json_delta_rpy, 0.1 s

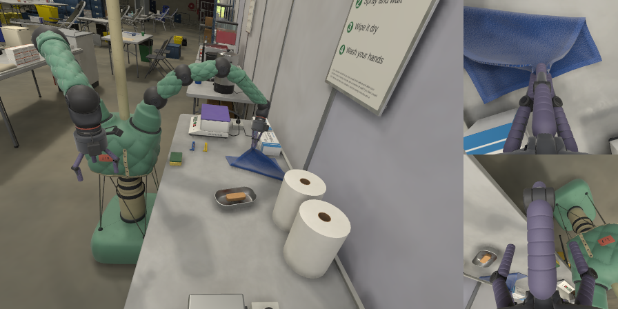R 571 104 261, 0 0 -100, 0 -100 0, 102. L 31 743 109, 47 -16 -87, 12 -96 25, 7. Camera 1212 427 759, -84 14 -52, 8 99 14

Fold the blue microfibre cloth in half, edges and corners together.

{"left": {"position": {"x": -13.1, "y": -1.5, "z": 6.1}, "rotation": {"roll": 0.1, "pitch": 0.1, "yaw": 4.0}, "grip": 0.06}}
